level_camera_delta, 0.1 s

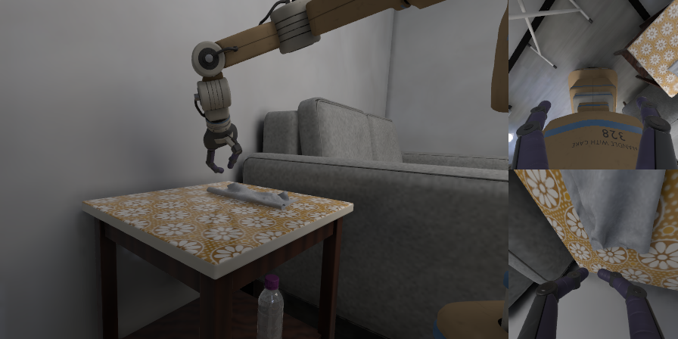R -80 83 777, 5 76 65, -82 41 -41, 13, tips 0 -15 146, 0 14 146. L 92 -268 116, 0 100 0, -9 0 100, 126, tips 0 75 146, 0 -74 147. Camera 650, 0 11 99, 100 -3 0

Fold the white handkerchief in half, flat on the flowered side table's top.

R503497496489513507499t500499500i500501500 L500500500
